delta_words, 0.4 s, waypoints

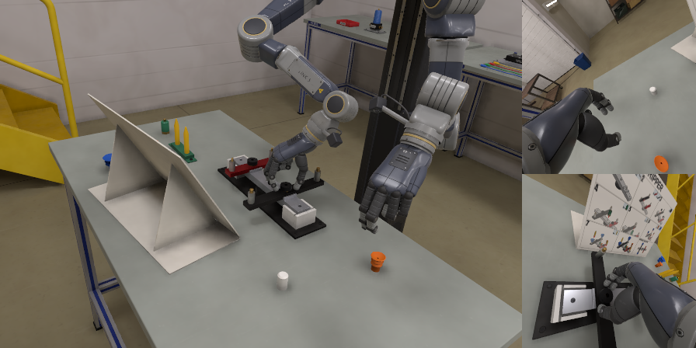R 89 555 919, 0 100 0, -100 0 -3, 37, tips 15 21 124, 24 72 125, 6 73 125, -10 40 62, -21 39 56. L 233 440 626, 0 100 0, 68 0 74, 44, tips 15 -17 124, 23 -76 126, 6 -76 125, -10 -40 66, -21 -39 59. Base. Camera 635, 2 50 87, 100 -5 0

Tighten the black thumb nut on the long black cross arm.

R left 1 ccw 53 open 1t500499500i500500500m500500500r500501502l501499503 L right 0 open 1t500499500i500500500m500499500r500500500l500500499 B500500500
